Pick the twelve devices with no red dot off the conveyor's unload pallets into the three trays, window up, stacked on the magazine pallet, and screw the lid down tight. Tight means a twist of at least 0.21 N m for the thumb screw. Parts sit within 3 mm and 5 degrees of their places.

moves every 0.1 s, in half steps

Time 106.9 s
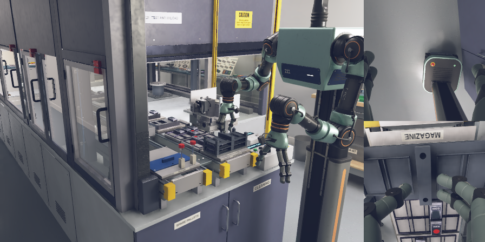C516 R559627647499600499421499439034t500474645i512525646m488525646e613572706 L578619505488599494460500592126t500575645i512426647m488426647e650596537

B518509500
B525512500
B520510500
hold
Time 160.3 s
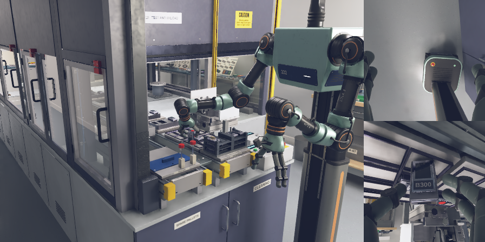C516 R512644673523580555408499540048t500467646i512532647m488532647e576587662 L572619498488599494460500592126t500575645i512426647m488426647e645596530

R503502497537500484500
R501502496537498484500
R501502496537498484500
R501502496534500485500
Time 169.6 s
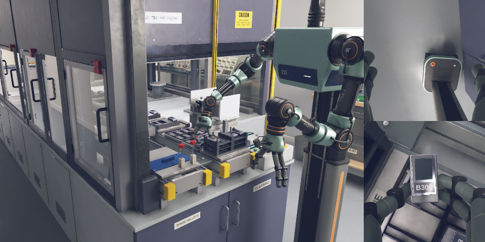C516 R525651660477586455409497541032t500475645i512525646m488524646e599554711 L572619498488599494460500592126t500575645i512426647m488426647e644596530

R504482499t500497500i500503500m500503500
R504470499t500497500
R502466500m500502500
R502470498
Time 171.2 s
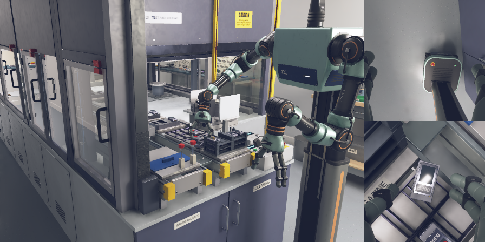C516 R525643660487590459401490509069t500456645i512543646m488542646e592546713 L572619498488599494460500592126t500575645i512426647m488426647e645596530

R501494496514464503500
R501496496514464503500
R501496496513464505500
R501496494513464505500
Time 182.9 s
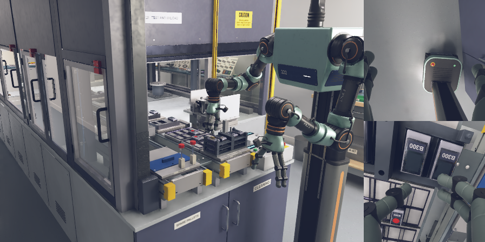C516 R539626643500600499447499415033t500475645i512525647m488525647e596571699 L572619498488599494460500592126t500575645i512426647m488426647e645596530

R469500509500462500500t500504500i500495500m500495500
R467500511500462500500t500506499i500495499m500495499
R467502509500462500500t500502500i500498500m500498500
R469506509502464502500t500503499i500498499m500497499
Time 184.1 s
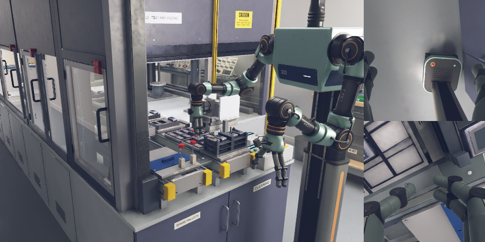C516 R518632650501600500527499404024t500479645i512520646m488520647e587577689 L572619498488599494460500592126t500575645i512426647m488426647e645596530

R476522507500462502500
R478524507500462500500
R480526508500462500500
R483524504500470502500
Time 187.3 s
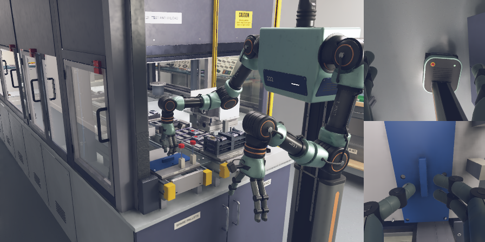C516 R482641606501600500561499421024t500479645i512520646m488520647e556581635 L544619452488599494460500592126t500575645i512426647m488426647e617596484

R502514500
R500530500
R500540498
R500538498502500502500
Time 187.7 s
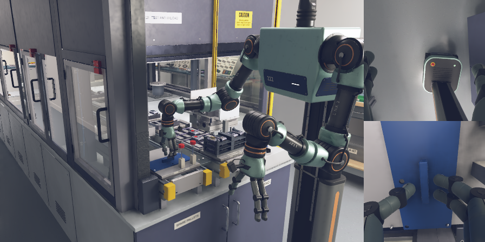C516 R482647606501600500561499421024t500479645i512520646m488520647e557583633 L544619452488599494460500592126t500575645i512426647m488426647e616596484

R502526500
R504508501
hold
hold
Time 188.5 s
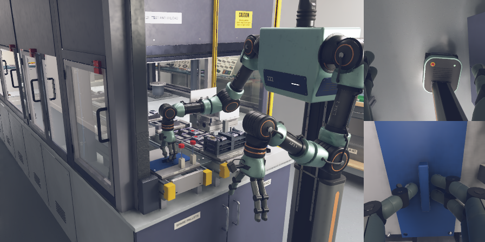C516 R482651606500600500561500421016t500483645i512516646m488515647e557584631 L544619452488599494460500592126t500575645i512426647m488426647e616596484

Rt500504500i500496500m500495500
Rt500504500i500496500m500495500
Rt500504500i500495500m500499500
Rt500499500i500495500
Rt500501500i500499500m500498499
Rt500508497i500495497m500492497
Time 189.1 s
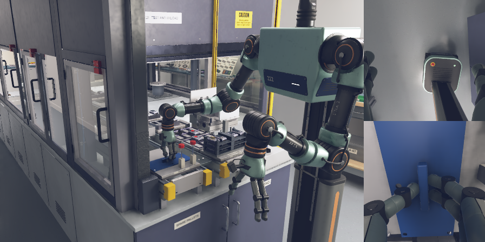C516 R482650606500600500561500421009t500486645i512512647m488512647e557584631 L544619452488599494460500592126t500575645i512426647m488426647e616596484

Rt500517493i500489495m500486495
Rt500521490i500485493m500483493
R502494500
R502478500t500520490i500485494m500483493
R502458500i500485493
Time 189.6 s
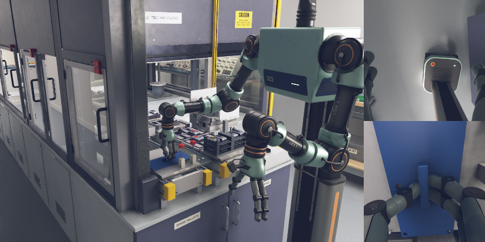C516 R482648606500600500561500421006t500488645i512511646m488511647e557584632 L544619452488599494460500592126t500575645i512426647m488426647e616596484

R502432500
R502412498
R502398498
R500396502
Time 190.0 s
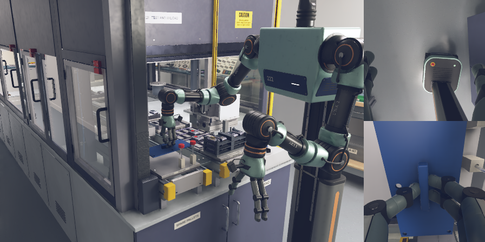C516 R482630606500600500561501421006t500488645i512511646m488511647e555578639 L544619452488599494460500592126t500575645i512426647m488426647e616596484

R487410520
R472432541
R455462564
R443486579
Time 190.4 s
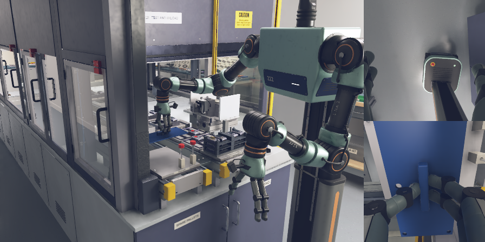C516 R475618616500600500561500421006t500488645i512511646m488511647e548567647 L544619452488599494460500592126t500575645i512426647m488426647e617596484

R440496585
R440496583
R440496583
R446496576
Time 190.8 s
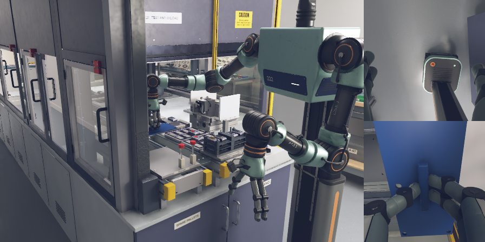C516 R461618634501600500561499421006t500488645i512511646m488511647e541563646 L544619452488599494460500592126t500575645i512426647m488426647e617596484

R458496560
R469498544
R486498524
R499496506
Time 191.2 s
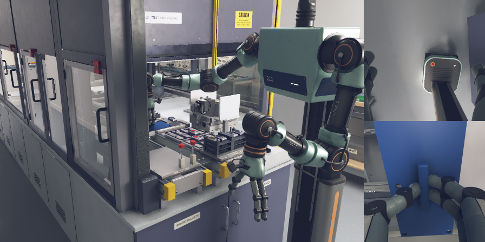C516 R455619642500600500561500421006t500488645i512511646m488511647e535561643 L544619452488599494460500592126t500575645i512426647m488426647e617596484

hold
hold
hold
hold
B500502497
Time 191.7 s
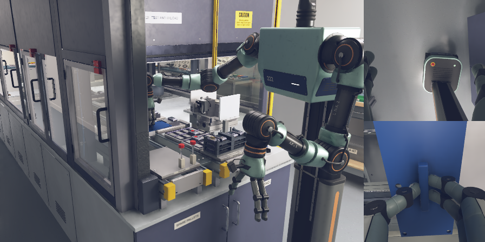C516 R455618642500600500561500421006t500488645i512511646m488511647e535561643 L544619452488599494460500592126t500575645i512426647m488426647e617596484

B500509489
B499520476
B499531463
B499540451
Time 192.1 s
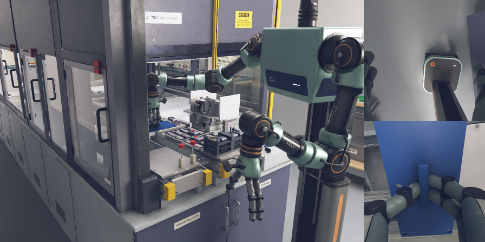C516 R464619647500600500556500417006t500488645i512511646m488511647e545561642 L541619451488599495466501594126t500575645i512426647m488426647e616597477

B500548441
B500555432
B500559427
B501562424
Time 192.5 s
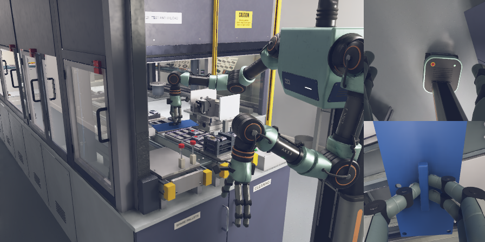C516 R495618653500600500539500408006t500488645i512511646m488511647e572561633 L533619446487599498484500599126t500575645i512426647m488426647e611596458

B501564421
B501563422
B501560425
B501555431
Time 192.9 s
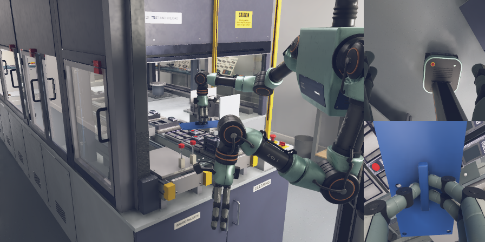C516 R530618653500600500517500402006t500488645i512511646m488511647e601561617 L521619444487599501507500600126t500575645i512426647m488426647e600596439

B500550437
B499542448
B499533460
B499523471
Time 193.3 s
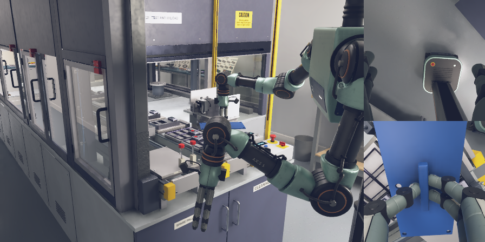C516 R555618649500600500502500400006t500488645i512511646m488511647e620561602 L513619443487599503523500597126t500575645i512426647m488426647e590596426

B500512484
hold
hold
hold
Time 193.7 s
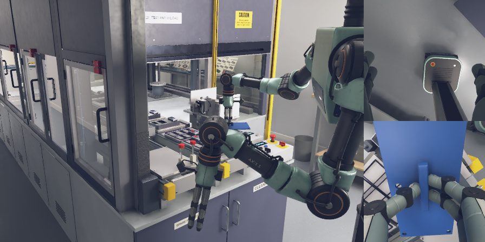C516 R559618648500600500499500400006t500488645i512511646m488511647e623561600 L511619444487599503525500597126t500575645i512426647m488426647e588596424

hold
hold
hold
hold
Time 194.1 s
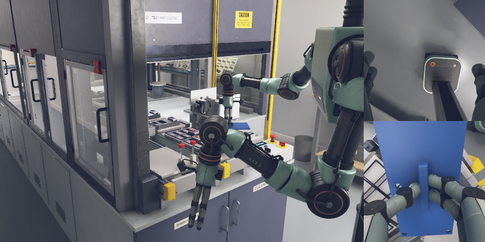C516 R559618649500600500499500400006t500488645i512511646m488511647e623561600 L511619444487599503525500597126t500575645i512426647m488426647e588596424

hold
hold
hold
R501498496500484500500
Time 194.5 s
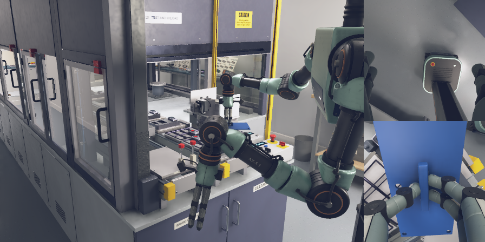C516 R559619649500600500499500400006t500488645i512511646m488511647e623561600 L511619445487599503525501597126t500575645i512426647m488426647e588596424

R502500492500470500500
R502502492498464502500
R501504494498464502500
R501504496500464500500
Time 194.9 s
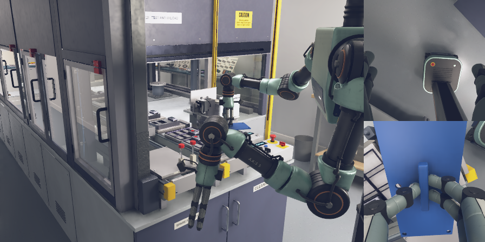C516 R559620648500600499523499403006t500488645i512511646m488511647e622562599 L511619444487599503525500597126t500575645i512426647m488426647e588596424

R501504496500462500500
R501504496498462502500
R501504494498462502500
R499502494500464502500
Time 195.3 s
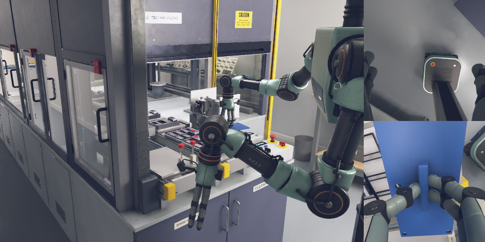C516 R559622648500600498548498412006t500488645i512511646m488511647e621562599 L511619444487599503525500597126t500575645i512426647m488426647e588596424

R501504494500468500500
R501510494500480500500
R501514494
R501510496
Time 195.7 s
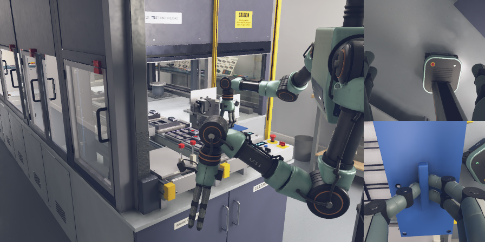C516 R559624647500600497562498421006t500488645i512511646m488511647e621563598 L511619444487599503525500597126t500575645i512426647m488426647e588596424

R503504497500500500500i500486494m500482492
hold
hold
hold
R501502496
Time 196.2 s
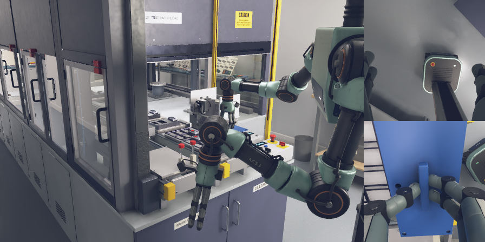C516 R559625647500600497562498421006t500488645i512511646m488511647e621564598 L511619444487599503525500597126t500575645i512426647m488426647e588596424

R499508494
R499512494
R501512496
hold
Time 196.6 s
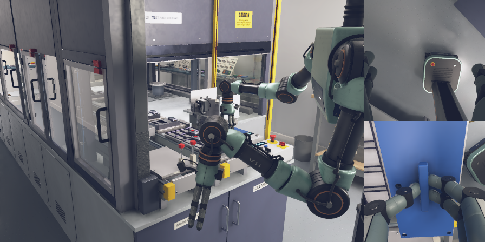C516 R559628647500600497562498421006t500488645i512511646m488511647e620565597 L511619444487599503525500597126t500575645i512426647m488426647e588596424

R503500497
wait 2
Rt500510495i500493497m500491496
R500496498t500501500i500499500m500499500
Rt500499500i500501500m500501500
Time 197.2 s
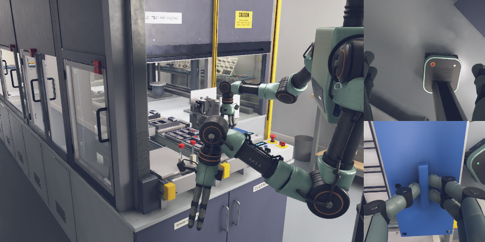C516 R559628647500600497562498421008t500487645i512512646m488511647e620565597 L511619444487599503525500597126t500575645i512426647m488426647e588596424

R500494498t500497500i500503500m500503500
R503494497t500497500i500504500m500503500
R501490496t500492500i500508500m500509500
R498470491t500491500i500509500m500510500
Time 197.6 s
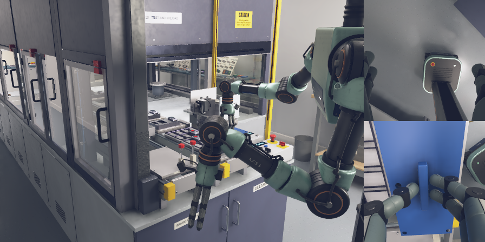C516 R559628647500600497562498421016t500483645i512516647m488516647e620564597 L511619444487599503525500597126t500575645i512426647m488426647e588596424

R487452483500502500500
R462456459502510500500
R437474434502516500500
R422484419502520500500
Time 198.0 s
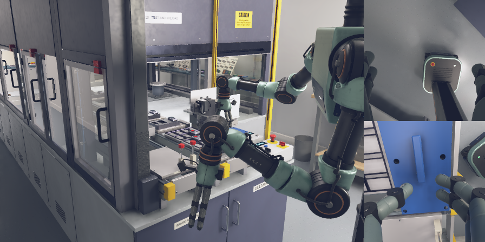C516 R551620639500600498557499418031t500476645i512523646m488524647e617566596 L512619444487599503525501597126t500575645i512426647m488426647e588596424

R420488418500520498500
R420490418500520498500
R420492418502520500500
R422494419502518500500
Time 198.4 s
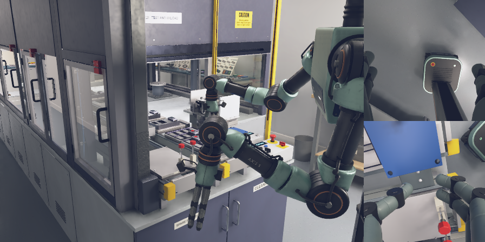C516 R533619622500600499543499410031t500475645i512523646m488524647e603572586 L511619444487599503525501597126t500575645i512426647m488426647e588596425

R422494419502518500500
R424496419502520500500
R429500424500518500500
R444508440500514500500
